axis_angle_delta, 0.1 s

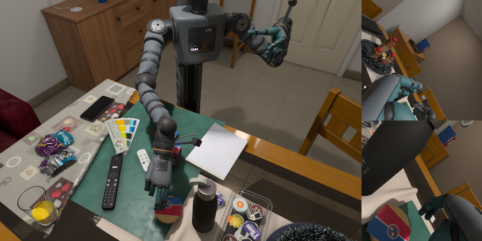R 685 -302 73, 13 -25 -96, 96 -21 19, 68, tips 15 5 125, 23 88 126, 6 89 125, -10 40 66, -22 39 59. L 365 130 392, 15 -99 6, -99 -14 10, 96, tips 15 12 123, 21 -106 124, 4 -106 125, -13 -107 122, -28 -104 102. Camera 1088 -322 789, -70 16 -70, 23 97 -1

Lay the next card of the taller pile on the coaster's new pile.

right position: -1.8 0.4 2.9; rotation: 0.55 0.83 -0.09 0.2; gripper: 6.8; thumb: 0.0 0.0 0.0; index: 0.0 -0.1 0.0; middle: 0.0 0.0 0.0; ring: 0.0 0.0 0.0; little: 0.0 0.0 0.0
left position: 0.0 0.0 0.0
